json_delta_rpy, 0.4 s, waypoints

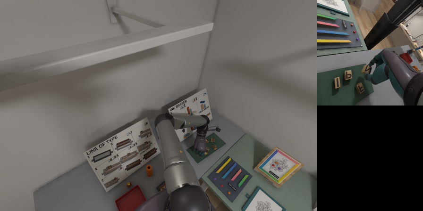R 322 -352 69, 0 0 -100, -81 58 0, 13, tips 15 26 124, 15 64 125, 6 45 63, -10 42 56, -22 41 51. Base. Camera 17 116 970, 65 -32 -69, -44 -90 0

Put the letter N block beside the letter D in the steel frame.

{"arm": {"position": {"x": -14.4, "y": 59.2, "z": 27.7}, "rotation": {"roll": 1.9, "pitch": 2.3, "yaw": 11.3}, "grip": 0.00, "thumb": {"thumb_x": 1.1, "thumb_y": 14.2, "thumb_z": -3.5}, "index": {"index_x": 2.1, "index_y": -13.5, "index_z": -3.9}, "middle": {"middle_x": 0.0, "middle_y": 0.0, "middle_z": -0.1}, "ring": {"ring_x": -0.5, "ring_y": 0.5, "ring_z": -0.5}, "little": {"little_x": 0.5, "little_y": -0.5, "little_z": 0.0}}, "base": {"forward": -0.2, "left": -0.1, "turn_left": 0.0}}
